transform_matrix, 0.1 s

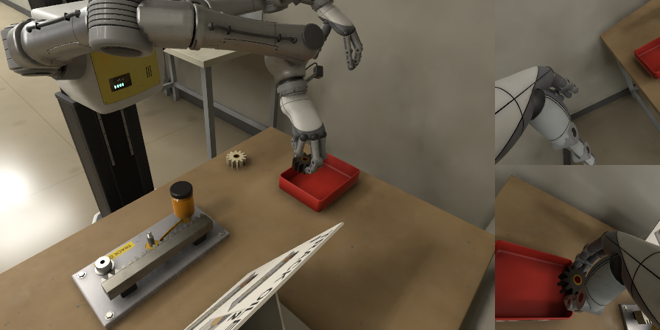R 720 17 102, -1 -1 -100, 85 -53 -1, 46, tips 14 20 134, 25 82 136, 7 83 135, -11 47 60. L 607 365 211, 0 0 -100, -100 0 0, 104, tips 9 10 133, 25 -112 135, 7 -113 135, -11 -113 131. Base. Camera 967 -545 542, -47 64 -61, 80 60 1
right matrix: 0.532 0.847 -0.012 0.720 0.847 -0.532 -0.009 0.017 -0.014 -0.006 -1.000 0.102; gripper: 0.046; thumb: 0.014 0.020 0.134; index: 0.025 0.082 0.136; middle: 0.007 0.083 0.135; ring: -0.011 0.047 0.060
left matrix: 0.000 -1.000 -0.002 0.607 -1.000 0.000 0.001 0.365 -0.001 0.002 -1.000 0.211; gripper: 0.104; thumb: 0.009 0.010 0.133; index: 0.025 -0.112 0.135; middle: 0.007 -0.113 0.135; ring: -0.011 -0.113 0.131
base: 0.000 0.000 0.000

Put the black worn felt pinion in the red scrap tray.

right matrix: 0.409 0.912 -0.003 0.737 0.912 -0.409 -0.003 0.055 -0.004 -0.002 -1.000 0.083; gripper: 0.031; thumb: 0.015 0.038 0.131; index: 0.024 0.073 0.134; middle: 0.005 0.074 0.133
left matrix: 0.000 -1.000 -0.002 0.607 -1.000 0.000 0.000 0.365 0.000 0.002 -1.000 0.211
